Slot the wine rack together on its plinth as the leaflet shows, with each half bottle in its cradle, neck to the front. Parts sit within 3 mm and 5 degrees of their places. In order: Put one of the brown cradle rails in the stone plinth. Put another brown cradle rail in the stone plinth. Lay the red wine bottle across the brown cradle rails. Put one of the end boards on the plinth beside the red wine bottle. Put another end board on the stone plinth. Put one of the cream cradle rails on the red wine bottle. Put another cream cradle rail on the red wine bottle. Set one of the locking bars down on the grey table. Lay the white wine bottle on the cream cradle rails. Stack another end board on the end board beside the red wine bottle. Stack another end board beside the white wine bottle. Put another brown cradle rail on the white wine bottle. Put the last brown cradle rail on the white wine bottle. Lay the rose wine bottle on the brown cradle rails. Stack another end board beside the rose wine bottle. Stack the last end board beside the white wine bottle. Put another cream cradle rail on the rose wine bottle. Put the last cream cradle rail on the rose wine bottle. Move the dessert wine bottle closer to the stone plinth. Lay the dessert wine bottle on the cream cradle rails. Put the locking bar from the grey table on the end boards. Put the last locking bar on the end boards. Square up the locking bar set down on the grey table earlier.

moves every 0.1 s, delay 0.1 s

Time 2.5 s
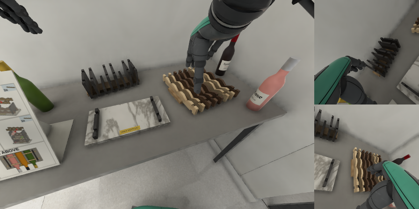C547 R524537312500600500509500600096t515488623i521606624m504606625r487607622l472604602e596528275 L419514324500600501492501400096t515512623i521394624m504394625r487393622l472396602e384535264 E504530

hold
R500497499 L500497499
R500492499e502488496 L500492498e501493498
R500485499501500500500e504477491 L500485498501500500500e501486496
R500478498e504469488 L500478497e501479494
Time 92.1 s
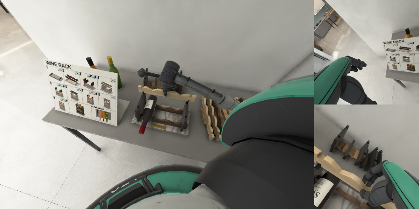C553 R515603350500600499522501597008t515535624i523558625m506558625r490543556l478542551e587576297 L369518294500600501544501410096t515512623i521394624m504394625r487393622l472396602e379537221 E473550

R497511498
R499510499
R500510500
R500510500
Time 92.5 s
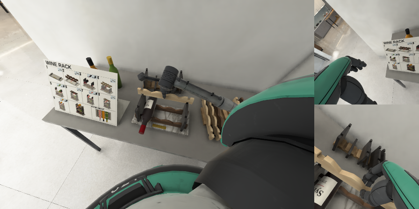C553 R513608349498600499522501598008t515535624i523558625m506558625r490543556l478542551e587577295 L369518294500600501544501410096t515512623i521394624m504394625r487393622l472396602e379537221 E473550

R500509500
R500508500
R500505500
R500503500
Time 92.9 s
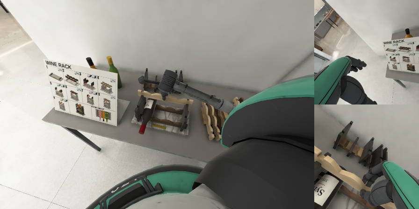C553 R513612349498600499522501598008t515535624i523558625m506557625r490543556l478542551e587578294 L369518294500600501544501410096t515512623i521394624m504394625r487393622l472396602e379537221 E473550

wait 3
Rt500505499i500498500m500497499
Rt499500500i500499500m500499500
Rt500499500i500501500m500501500
Rt500499500i500502500m500502500
Rt500498500i500503500m500503500
Rt500498500i500503500m500503500
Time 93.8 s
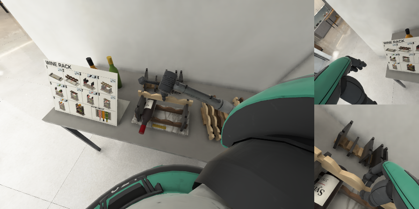C553 R513612349498600499522501598011t515533625i524559625m506559625r490543556l478542551e587578294 L369518294500600501544501410096t515512623i521394624m504394625r487393622l472396602e379537221 E473550

Rt500496500i500504500m500505500r500498504l501498502
Ri500504500r500499504l501497503
Rm500503500r500498507l500498505
hold
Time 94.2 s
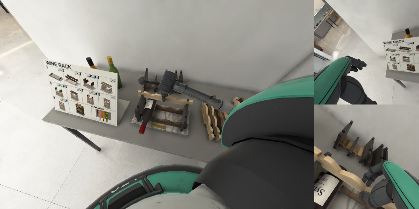C553 R513612349498600499522501598020t514529625i524564625m506564625r490541559l479540553e587578294 L369518294500600501544501410096t515512623i521394624m504394625r487393622l472396602e379537221 E473550

Rr500499505l500500502
Rr500500502l501500502
R500492500r500500502
R500477500l500500502
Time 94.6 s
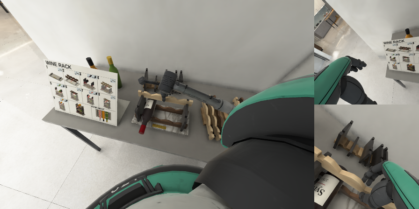C553 R513612349498600499522501598022t514529624i524565625m506565625r490540565l479539557e587578294 L369518294500600501544501410096t515512623i521394624m504394625r487393622l472396602e379537221 E473550

R508467500500497500500t501501500i500499500m500499500l500500502
R521467499500492500500
R530474497500489500500i500499500
R533483496500488500500e545459487
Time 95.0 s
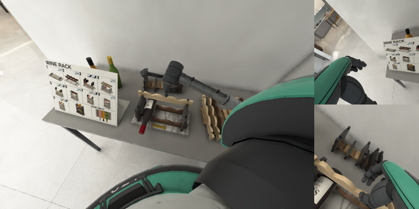C553 R517601349498600499517501599020t515529625i524564625m506564625r490540566l479539559e592573295 L369518294500600501544501410096t515512623i521394624m504394625r487393622l472396602e379537221 E473550

R532489496500488500500e545453483
R529492497500488501500e537460477
R525497496500488501500e524487467
R525501496500489500500e515510459
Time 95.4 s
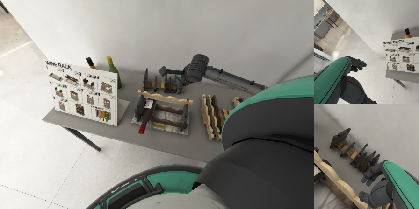C553 R530596347498600500499500600020t515530624i524564625m506564625r490540566l479539559e609556287 L369518294500600501544501410096t515512623i521394624m504394625r487393622l472396602e379537221 E473550

R529504497500489500500
R536508496500486500500
R543513495500483501500
R548515494500482501500
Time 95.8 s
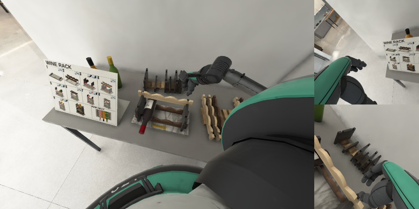C553 R542597346498600500481500598020t515530624i524564625m506564625r490540566l479539559e613562268 L369518294500600501544501410096t515512623i521394624m504394625r487393622l472396602e379537221 E473550

R549515494501481500500
R548515494501481500500e498500462
R547516494501481501500e493506472
R547516494501480501500e495504479
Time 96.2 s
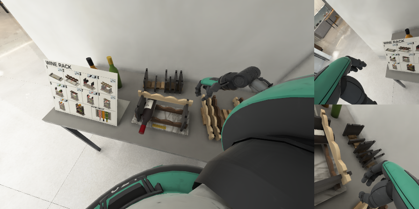C553 R562603343497600500456499590020t515530624i524564625m506564625r490540566l479539559e613563248 L369518294500600501544501410096t515512623i521394624m504394625r487393622l472396602e379537222 E473550

R547516494501480500500e498500489
R547515494501480500500
R547515494501481501500
R547515494501481501500
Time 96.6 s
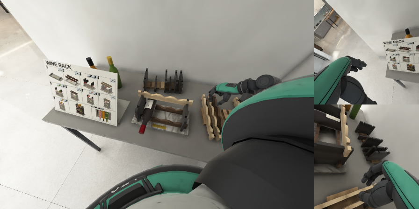C553 R582610341497600501433497574020t515530624i524564625m506564625r490540566l479539559e612564242 L369518294500600501544501410096t515512623i521394624m504394625r487393622l472396602e379537221 E473550

R547514495501480500500
R546515495501480500500
R547515495500481500500
R547515495500481500500
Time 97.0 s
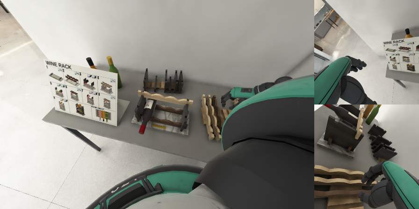C553 R602617338496600501415496553020t515530624i524564625m506564625r490540566l479539559e613564246 L369518294500600501544501410096t515512623i521394624m504394625r487393622l472396602e379537221 E473550

R547514495501481500500
R547515495501481500500
R545515495501482500500e505483540
R539512496501484499500e503482539
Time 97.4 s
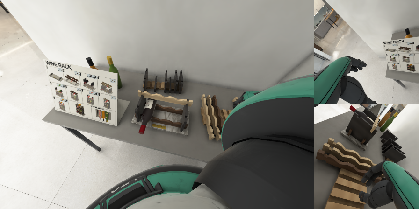C553 R622623336495600501404495528020t515530624i524564625m506564625r490540566l479539559e614562259 L369518294500600501544501410096t515512623i521394624m504394625r487393622l472396602e379537221 E473550

R531509497500488499500
R518505498500493499500
R507501499
hold
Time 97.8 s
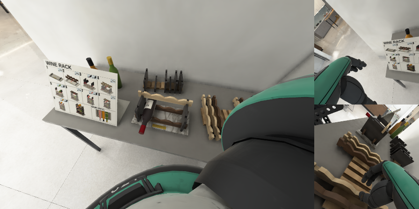C553 R634627334494600501401494511020t515530624i524564625m506564625r490540566l479539559e614557273 L369518294500600501544501410096t515512623i521394624m504394625r487393622l472396602e379537221 E473550

hold
R500506500
R500511500
R500513500
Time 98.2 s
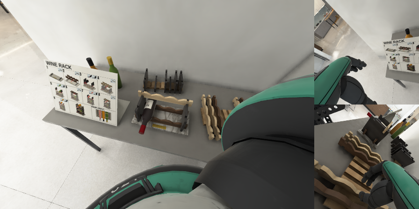C553 R635628334495600501401495511020t515530624i524564625m506564625r490540566l479539559e614557274 L369518294500600501544501410096t515512623i521394624m504394625r487393622l472396602e379537221 E473550

R501513500
R501515500
R500516500
R499514500
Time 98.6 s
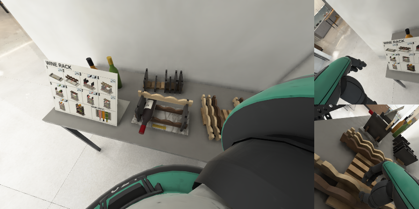C553 R635634334495600501401495511020t515530624i524564625m506564625r490540566l479539559e612559277 L369518294500600501544501410096t515512623i521394624m504394625r487393622l472396602e379537221 E473550

R500510500
R500506500
R500503500
hold
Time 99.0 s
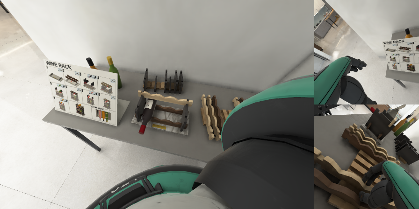C553 R635639334495600501401495511020t515530624i524564625m506564625r490540566l479539559e610561280 L369518294500600501544501410096t515512623i521394624m504394625r487393622l472396602e379537221 E473550

hold
Rt500503500i500497500m500497500
Rt500505500i500495500m500495500
Rt500505500i500495500m500495500
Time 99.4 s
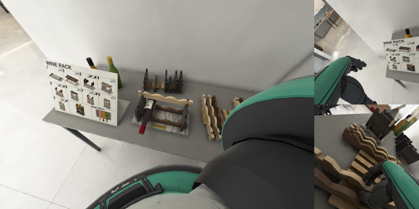C553 R635639334495600501401495511016t515531625i524562625m506563626r490540566l479539559e610561281 L369518294500600501544501410096t515512623i521394624m504394625r487393622l472396602e379537221 E473550

Rt500505500i500495500m500494500
Rt500505500i500494500m500494500
Rt500503499i500498499m500498499
Rt500508497i499497498m500497497r500500498l500500499
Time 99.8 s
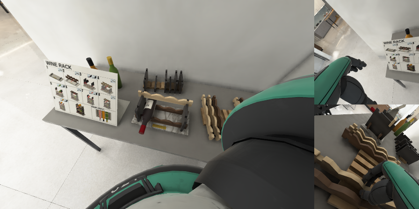C553 R635639334495600501401495511009t515534625i524558626m506558627r490540566l479539559e610561281 L369518294500600501544501410096t515512623i521394624m504394625r487393622l472396602e379537221 E473550

Rt501512495i498496497m500496496r500500497l501500497
R500499500t501512496i499495498r500500497
R500494500i499494498m499494498r500500497l501501497
R500488500r500500497
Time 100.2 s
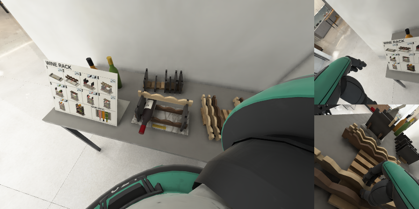C553 R635639334495600501401495511008t515536624i524559625m507559625r490540563l479539557e610561280 L369518294500600501544501410096t515512623i521394624m504394625r487393622l472396602e379537221 E473550

R500480500r500500497l500500498
R500473499r500500497l500500498
R500471499
R500474500r500501497l500501498
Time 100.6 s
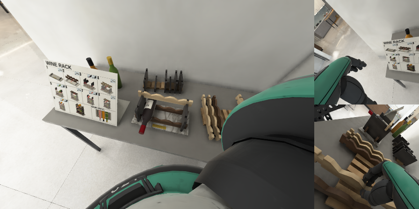C553 R635630334495600501401495511008t515536624i524558625m506558625r490540559l479540554e613558275 L369518294500600501544501410096t515512623i521394624m504394625r487393622l472396602e379537221 E473550

R500484500
Re503495498
Rr499501499l500501499
hold
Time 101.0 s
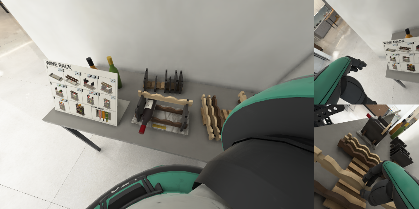C553 R635624334495600501401495511008t515535624i524558625m506558625r490541557l479541552e616555272 L369518294500600501544501410096t515512623i521394624m504394625r487393622l472396602e379537221 E473550

R500499500 L500499500
R500494500r500502499e496505500 L500494499e501496502
R499486500500499500500e491506501 L500485499e503489503
R498478500e490500502 L500477499e504481503
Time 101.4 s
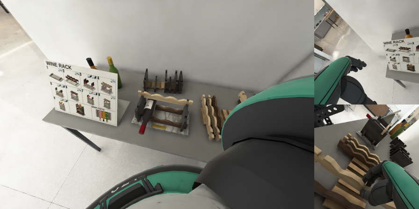C553 R635624334495600501401495511008t515535624i524558625m506558625r490543556l478542551e615557272 L369517294500600501544501410096t515512623i521394624m504394625r487393622l472396602e379538222 E473550

R499476500e491493503 L501475499e504478503
R500478499e492491504 L500478500e504480503
R499483500e492490505 L499484501e504485502
R499491500499500500500e493496505 Le503493502
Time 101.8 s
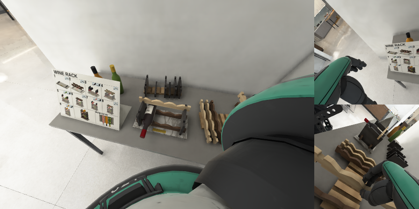C552 R634624337495600501401495510008t515535624i524558625m506558625r490543556l478542551e610566275 L368517296500600501544501410096t515512623i521394624m504394625r487393622l472396602e379539226 E473550

Re496501504
hold
L500498500
R500499500
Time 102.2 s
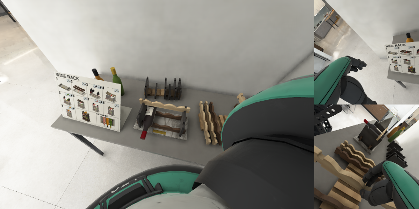C552 R633625337495600500401495510008t515535624i524558625m506558625r490543556l478542551e608567277 L368519297500600501544501410096t515512623i521394624m504394625r487393622l472396602e380540227 E473550

R499499500
R487497501500505499500e501507483
R472493502500511499500e498517468
R458490503500515500500e491524462
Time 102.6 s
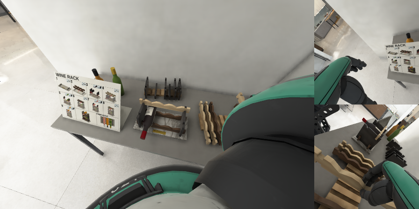C552 R630625337496600500401496515008t515535624i524558625m506558625r490543556l478542551e608568274 L368519297500600501544501410096t515512623i521394624m504394625r487393622l472396602e380540227 E473550

R451488503500518500500
R448487504499519500500
R447487504499519501500
R447488505500519501500
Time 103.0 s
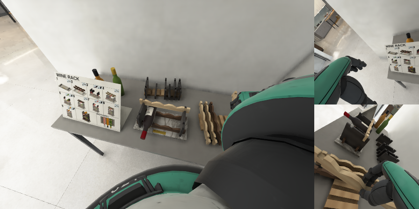C552 R610620339497600501408497539008t515535624i524558625m506558625r490543556l478542551e603579260 L368519297500600501544501410096t515512623i521394624m504394625r487393622l472396602e380540227 E473550

R448488505500519500500
R448487504500519500500
R448487504500519500500
R448488504500519500500
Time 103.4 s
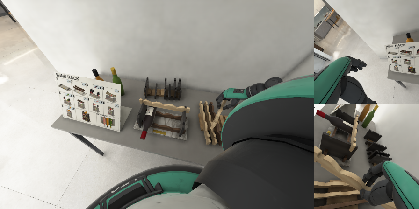C552 R588615341497600501422497563008t515535624i524558625m506558625r490543556l478542551e594586251 L368519297500600501544501410096t515512623i521394624m504394625r487393622l472396602e380540227 E473550

R448488504500519500500
R448488504499519500500
R448488505499519500500e479513501
R448488504500519500500
